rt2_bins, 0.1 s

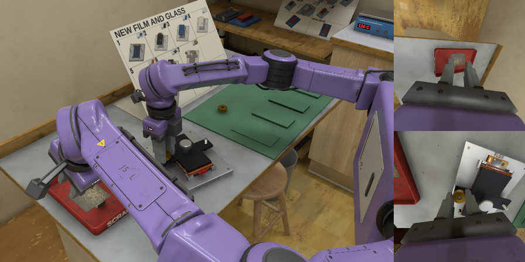R 588 -13 58, 0 0 -100, -22 -97 0, 29. L 672 237 159, 46 -20 -86, 79 -34 50, 26. Base. Camera 287 637 654, 25 -76 -59, -95 -31 0

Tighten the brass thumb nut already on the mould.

0 128 128 128 128 128 87 210 128 128 128 128 128 128 184 128 128 128
